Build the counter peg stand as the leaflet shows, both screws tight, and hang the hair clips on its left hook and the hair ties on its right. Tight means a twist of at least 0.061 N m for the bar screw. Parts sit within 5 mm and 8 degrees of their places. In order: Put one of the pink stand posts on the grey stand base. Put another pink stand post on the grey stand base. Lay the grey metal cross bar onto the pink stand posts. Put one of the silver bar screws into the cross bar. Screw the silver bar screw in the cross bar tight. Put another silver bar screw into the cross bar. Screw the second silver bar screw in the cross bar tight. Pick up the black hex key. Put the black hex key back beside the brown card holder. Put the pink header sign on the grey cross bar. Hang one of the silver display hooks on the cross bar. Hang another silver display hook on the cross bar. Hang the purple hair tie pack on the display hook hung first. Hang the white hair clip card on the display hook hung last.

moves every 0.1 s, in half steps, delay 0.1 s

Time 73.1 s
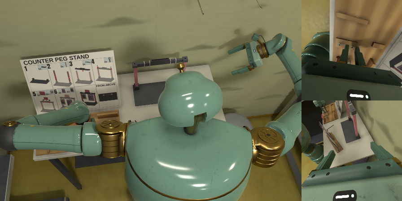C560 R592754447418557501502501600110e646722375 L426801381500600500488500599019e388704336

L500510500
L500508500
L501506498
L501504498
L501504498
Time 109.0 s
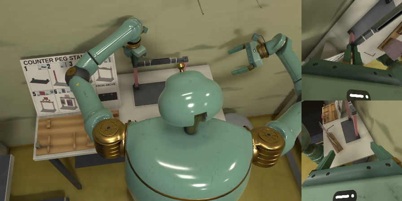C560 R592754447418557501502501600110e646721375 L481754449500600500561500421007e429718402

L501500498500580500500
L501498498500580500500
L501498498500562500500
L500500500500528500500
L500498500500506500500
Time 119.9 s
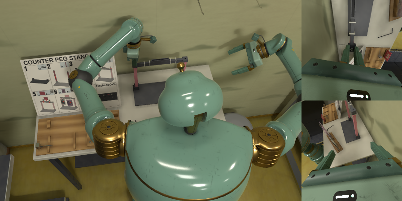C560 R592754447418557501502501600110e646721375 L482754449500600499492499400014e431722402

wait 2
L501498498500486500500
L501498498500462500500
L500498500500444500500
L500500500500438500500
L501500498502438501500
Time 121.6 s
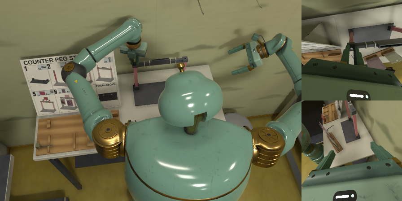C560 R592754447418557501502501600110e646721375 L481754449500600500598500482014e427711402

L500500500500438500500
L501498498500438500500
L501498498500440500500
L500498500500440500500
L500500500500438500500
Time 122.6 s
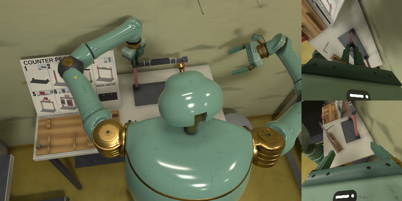C560 R592754447418557501502501600110e646721375 L481754449500600500556500583014e426703401

L501498498500440500500
L501498498500440500500
L501498498500452500500
L500500500500476500500
hold
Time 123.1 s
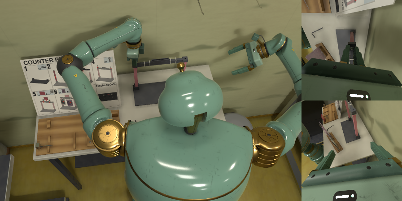C560 R592754447418557501502501600110e646721375 L481754448499600500509500600014e427699401

hold
L499498497
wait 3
L501500498500500500486
hold
hold
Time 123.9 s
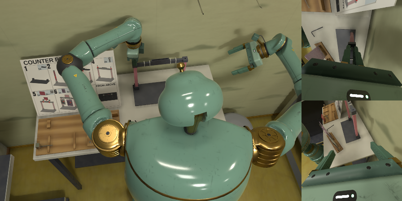C560 R592754447418557501502501600110e646721375 L481754448500600500508500600007e427699401

hold
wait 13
L500500500500518500500
L500500500500550500500
L500500500500572500500
L498500499500578500500
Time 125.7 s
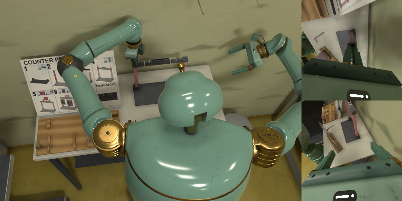C560 R592754447418557501502501600110e646721375 L481754448500600500532500595007e427700401

L498498499500580500500
L501498498500580500500
L501498498500578500500
L500498500500578500500
L500498500500580500500
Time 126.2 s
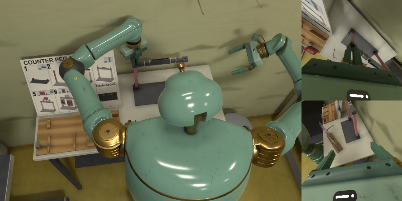C560 R592754447418557501502501600110e646721375 L481754449500600500588500548007e427705402

L501498498500580500500
L501498498500580500500
L500498500500578500500
L500498500500578500500
L501500498500580500500
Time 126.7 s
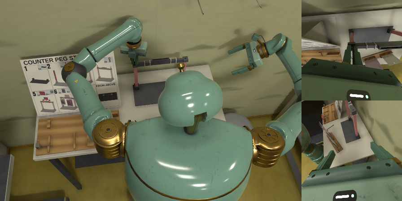C560 R592754447418557501502501600110e646721375 L481754449500600500597500475007e427711402

L501498498500580500500
L500498500498578499500
L500500500498578499500
L501498498501578498500
L501498498500580500500
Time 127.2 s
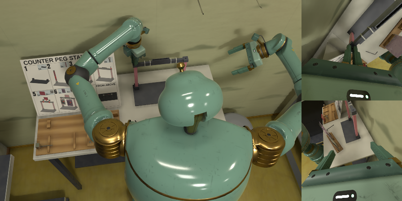C560 R592754447418557501502501600110e646721375 L481754449500600499554499416007e429716402

L500498500500580500500
L500498500500578500500
L501500498500560500500
L503498499500530500500
hold
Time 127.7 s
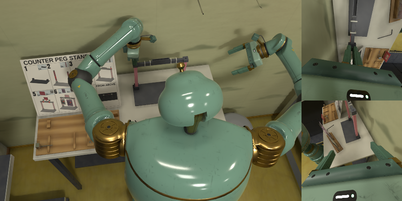C560 R592754447418557501502501600110e646721375 L482754449499600499493499400007e431721402

hold
hold
L501498498500500500514
L501498498500500500507
hold
L498500499
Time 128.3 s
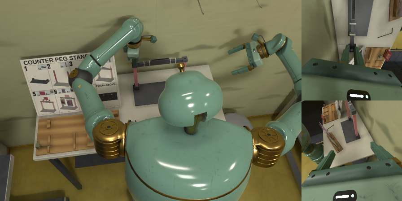C560 R592754447418557501502501600110e646721375 L482754449499600499491499400014e431721402

hold
hold
hold
hold
hold
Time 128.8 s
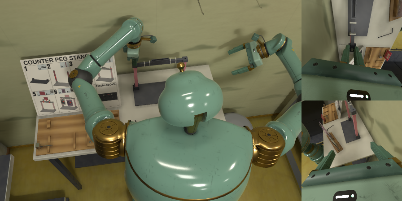C560 R592754447418557501502501600110e646721375 L482754449499600499491499400014e431721402

hold
hold
L501500498500486500500
L501500498500462500500
L501498498500444500500
L501498498500438500500
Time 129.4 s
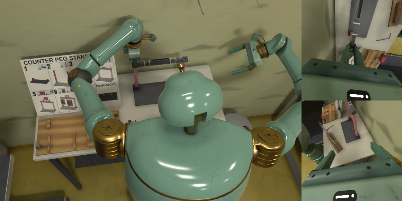C560 R592754447418557501502501600110e646721375 L482755449499600499510499401014e431720402

L499498497502438501500
L498498499502440501500
L498498499500440500500
L501498498500438500500
L501498498500438500500
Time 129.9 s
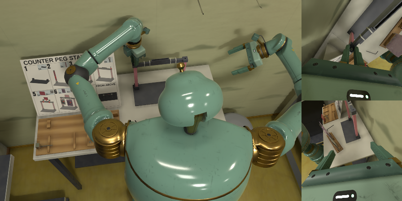C560 R592754447418557501502501600110e646721375 L481754449500600499563500423014e429715402

L501498498501440498500
L499500497501440498500
L498500499500440500500
L500498500500438500500
L500498500500438500500
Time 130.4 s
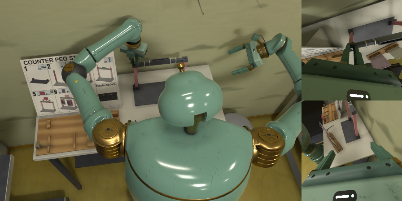C560 R592754447418557501502501600110e646721375 L481755449500600499595499470014e427711402

L501498498500440500500
L501498498500440500500
L501500498500438500500
L498500499500438500500
L500498500500440500500
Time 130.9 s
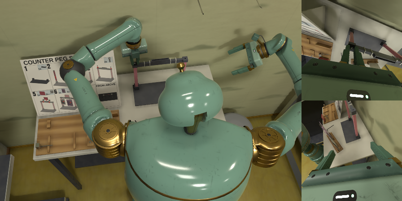C560 R592754447418557501502501600110e646721375 L481755449501600500596499528014e427707402

L501498498500440500500
L501498498500438500500
L500498500500438500500
L500498500500438500500
L501500498499440502500
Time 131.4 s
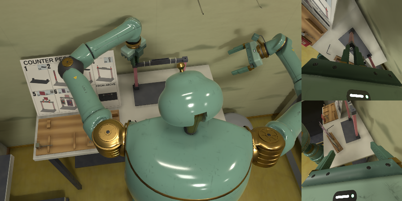C560 R592754447418557501502501600110e646721375 L481754449501600500565499576014e426703401

L501498498500440500500
L500498500502438501500
L498500499500438500500
L498500499500454500500
L500498500500478500500
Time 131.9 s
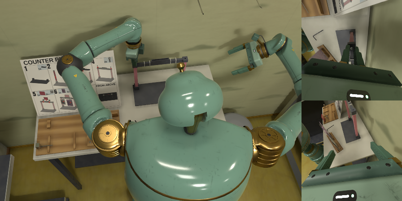C560 R592754447418557501502501600110e646721375 L481755449500600500514500599014e427699401

hold
hold
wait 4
L499500497500500500486
hold
L501498498
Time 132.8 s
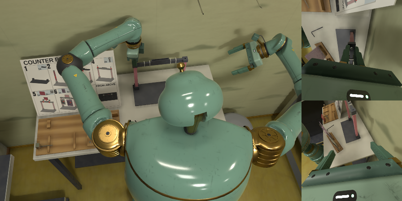C560 R592754447418557501502501600110e646721375 L481754448500600500509500600007e427698401

hold
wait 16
L498498499500518500500
L499498497500550500500
L501498498500572500500
L501498498500578500500
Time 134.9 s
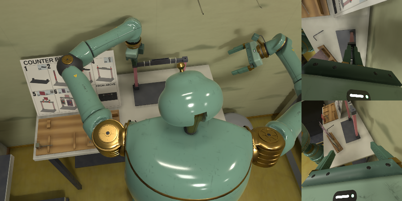C560 R592754447418557501502501600110e646721375 L481754448500600500526500597007e426700401

L500498500500578500500
L500498500500578500500
L501498498500580500500
L501498498500580500500
L500498500500578500500
